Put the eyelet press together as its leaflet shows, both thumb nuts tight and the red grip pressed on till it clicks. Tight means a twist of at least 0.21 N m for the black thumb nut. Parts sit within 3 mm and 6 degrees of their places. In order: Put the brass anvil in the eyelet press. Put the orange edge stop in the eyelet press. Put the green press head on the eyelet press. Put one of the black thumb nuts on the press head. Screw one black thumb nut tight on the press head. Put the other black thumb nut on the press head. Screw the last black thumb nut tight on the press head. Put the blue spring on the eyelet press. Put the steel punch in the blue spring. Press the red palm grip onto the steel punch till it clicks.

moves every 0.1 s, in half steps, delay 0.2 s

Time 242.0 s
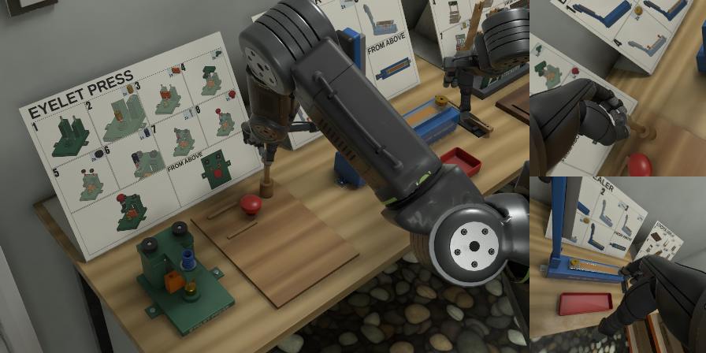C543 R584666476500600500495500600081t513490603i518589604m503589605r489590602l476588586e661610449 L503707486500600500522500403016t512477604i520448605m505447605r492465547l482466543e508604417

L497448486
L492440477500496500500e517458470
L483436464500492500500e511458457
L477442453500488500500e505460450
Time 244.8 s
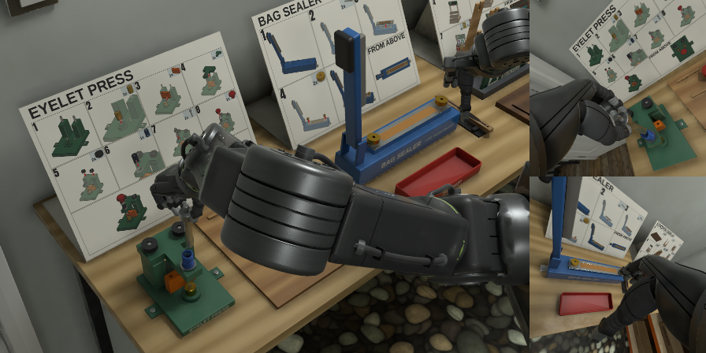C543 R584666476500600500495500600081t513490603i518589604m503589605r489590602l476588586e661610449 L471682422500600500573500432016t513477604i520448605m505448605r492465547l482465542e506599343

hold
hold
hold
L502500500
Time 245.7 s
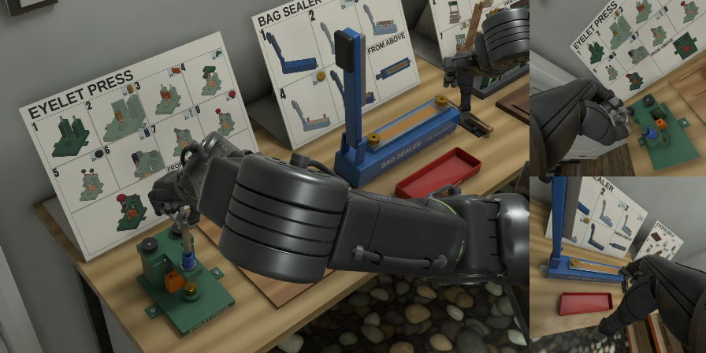C543 R584666476500600500495500600081t513490603i518589604m503589605r489590602l476588586e661610449 L470684421499600501574501433016t512476604i521448605m505447605r492464547l482465542e505601342

L502514498
L502514498
L502514500
L502512500
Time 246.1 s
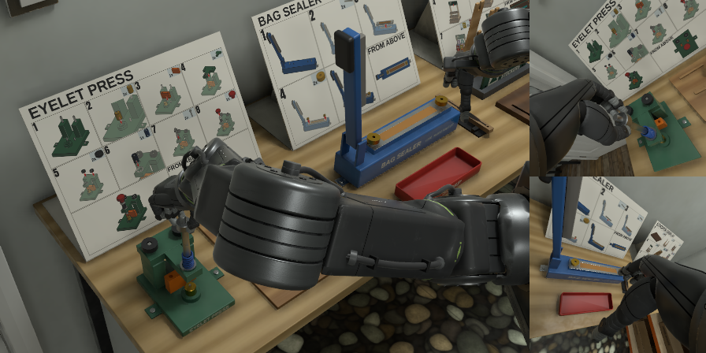C543 R584666476500600500495500600081t513490603i518589604m503589605r489590602l476588586e661610449 L470686421498600501574502433016t512476604i521448605m505447605r492464547l482465542e504603342

L504512497t503480493i497513495
L504510497
L504510497
L502506498
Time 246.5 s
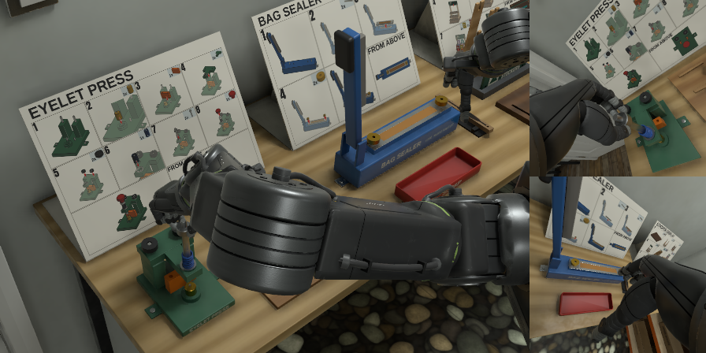C543 R584666476500600500495500600081t513490603i518589604m503589605r489590602l476588586e661610449 L470689421498600501574502433016t512476604i521448605m505447605r492464547l482465542e502605342

L502504498
L502502498
hold
hold
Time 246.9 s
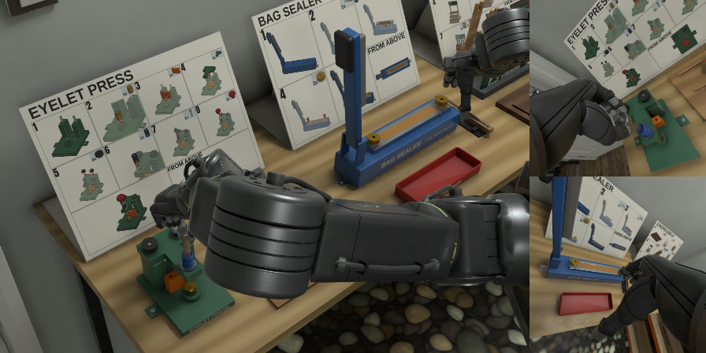C543 R584666476500600500495500600081t513490603i518589604m503589605r489590602l476588586e661610449 L470691421498600501574502433016t512476604i521448605m505447605r492464547l482465542e501606342

hold
L502502498
L502506498
L502510498
L504512497
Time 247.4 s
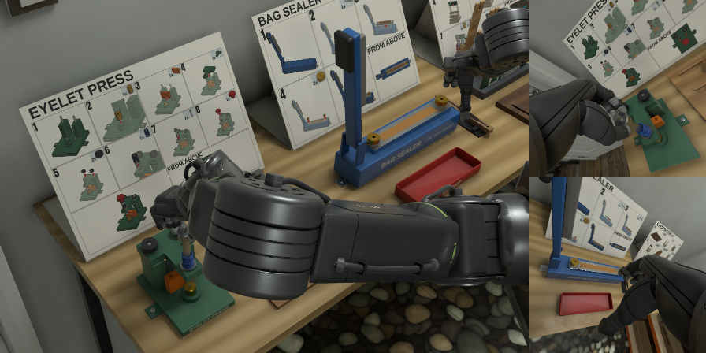C543 R584666476500600500495500600081t513490603i518589604m503589605r489590602l476588586e661610449 L470691421498600501574502433016t512476604i521448605m505447605r492464547l482465542e501606342

L504512497
L504512497
L502512498
L502510498
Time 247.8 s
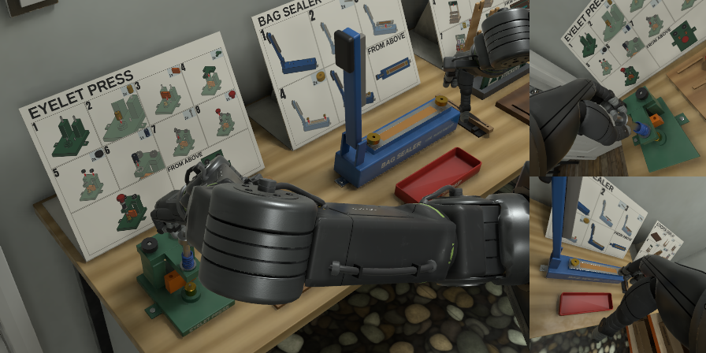C543 R584666476500600500495500600081t513490603i518589604m503589605r489590602l476588586e661610449 L470694421498600501574502433016t512476604i521448605m505447605r492464547l482465542e500608342

L502506500
hold
hold
L504498497
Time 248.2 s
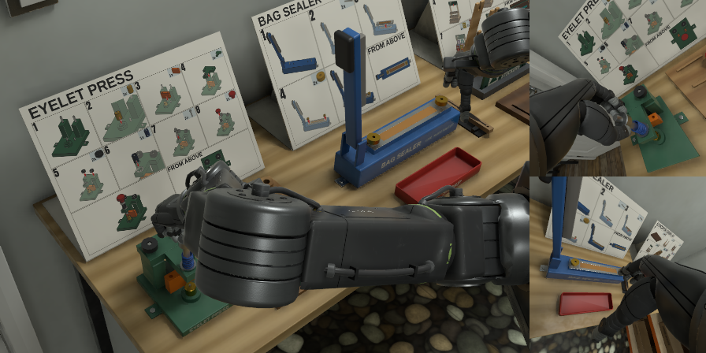C543 R584666476500600500495500600081t513490603i518589604m503589605r489590602l476588586e661610449 L470696421498600501574502433016t512476604i521448605m505447605r492464547l482465542e499610342

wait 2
L502498498t504480493m499509496
hold
L502504498
L504510499
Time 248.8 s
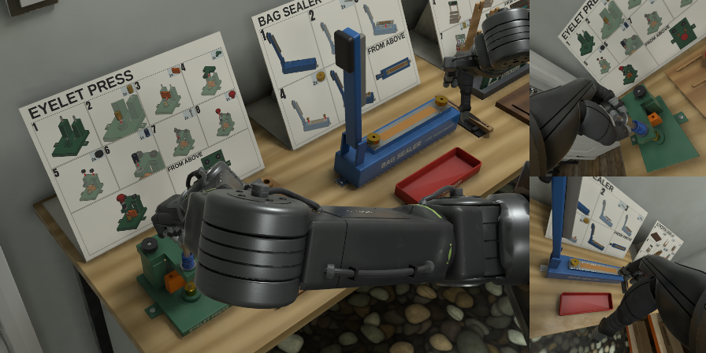C543 R584666476500600500495500600081t513490603i518589604m503589605r489590602l476588586e661610449 L470696421498600501574502433016t513476604i521448605m505447605r492464547l482465542e499610342

L504514499
L504514497
L501514496
L501514496
